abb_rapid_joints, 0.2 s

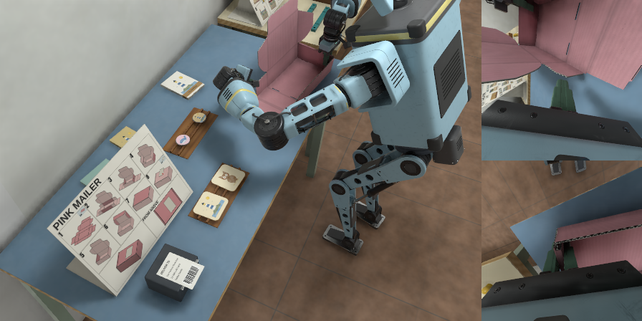R joints 116 35 -108 127 -103 76 -87, 362 -124 840, 1 0 -100, -1 100 0, 9. L joints 78 55 -58 91 -62 66 -160, 517 219 885, 0 -79 -61, -2 61 -79, 0. Torso joints 412. Base. Camera -254 1346 2041, 38 -52 -77, -81 -59 0
T_ROB_R: MoveAbsJ [115.6,35.2,-108.5,127.1,-102.5,75.7,-87.1], vmax, fine, tool0;
T_ROB_R: g_MoveTo 9.0;
T_ROB_L: MoveAbsJ [77.8,55.3,-58.0,90.7,-61.9,66.5,-160.5], vmax, fine, tool0;
T_ROB_L: g_MoveTo 0.0;
Set_torso [411.5];
Set_base [0.0,0.0,0.0];

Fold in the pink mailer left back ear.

T_ROB_R: MoveAbsJ [114.7,35.0,-109.0,126.0,-102.9,74.8,-87.8], vmax, fine, tool0;
T_ROB_R: g_MoveTo 4.7;
T_ROB_L: MoveAbsJ [76.6,51.7,-59.4,89.2,-64.7,63.9,-160.2], vmax, fine, tool0;
Set_base [-0.1,0.0,0.0];
